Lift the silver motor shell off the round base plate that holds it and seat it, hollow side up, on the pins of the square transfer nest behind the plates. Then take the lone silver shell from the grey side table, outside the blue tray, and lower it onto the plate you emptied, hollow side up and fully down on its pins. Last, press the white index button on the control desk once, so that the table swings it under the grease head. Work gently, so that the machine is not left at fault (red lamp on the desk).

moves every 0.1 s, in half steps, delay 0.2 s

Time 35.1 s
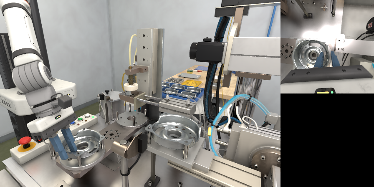C520 R451578346531594488460501408024e392462411

R488438572507498502500
R482468598508496503495
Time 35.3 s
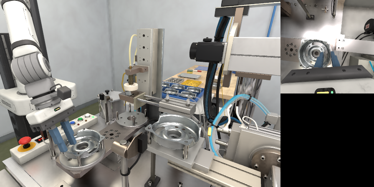C520 R450571350531594488460502408024e390457416

R482500610508496503500
R482522613508496503492
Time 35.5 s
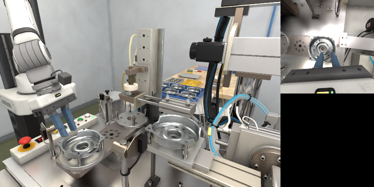C520 R448567360530595491461504408022e387452422

R482534610508496503500
R482536610508496503496
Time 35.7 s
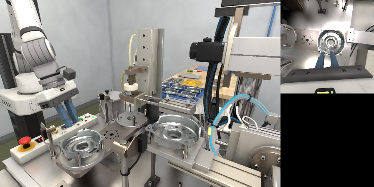C520 R446569372529595494462506408015e386449427

R481536608508496503500
R481538608508496503500
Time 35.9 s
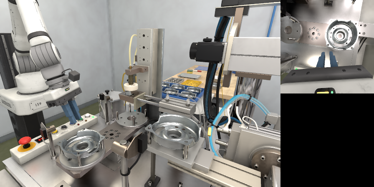C520 R444573383528596497464508407011e386447431

R481538608507496502500
R481536608508496503490
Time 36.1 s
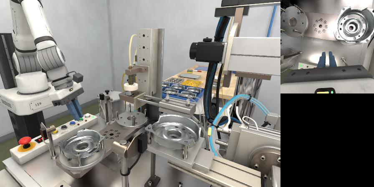C520 R442577395528596500465510407011e387446434

R481536608508496503500
R481538608508496503500
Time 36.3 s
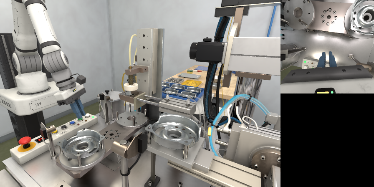C520 R440581407527596503466513407002e388446437

R481540608507496502500
R482540607507496502500
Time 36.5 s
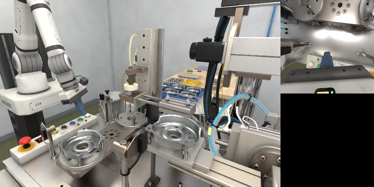C520 R438585418526596506467515407000e391446440

R483536596507498502500
R485532580506498503500
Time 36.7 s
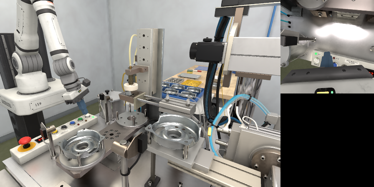C520 R437590430525596509468517407000e394447442

R489526559
R493518539
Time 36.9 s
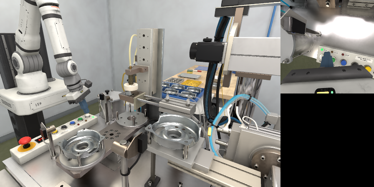C520 R435593439524597511469518407000e398448445

R495510521
hold
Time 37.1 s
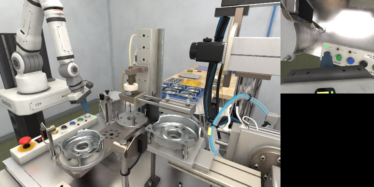C520 R434596443524597511469518407000e401449446

hold
hold
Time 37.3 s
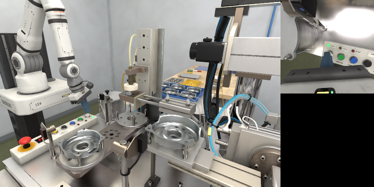C520 R434596444524596511469518407000e401449447

R501502501
R504506502
R504510502
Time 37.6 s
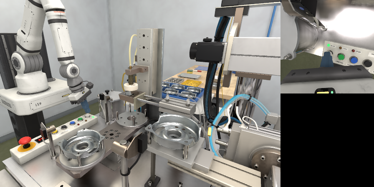C520 R434596444524596511469519407000e401449446

R503512500
R501512501
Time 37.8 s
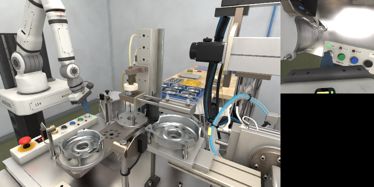C520 R435597445524596511469519407000e403450446

R501510501
R500510500
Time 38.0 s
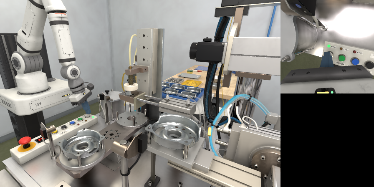C520 R435598445524596511469519407000e404451446

R500510500
R500512500
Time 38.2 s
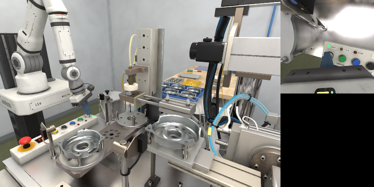C520 R435599445524596511469519407000e405452445

R500510500
R500498500
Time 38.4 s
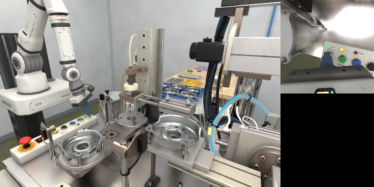C520 R435600445524596511469519407000e406452445

hold
R500500500
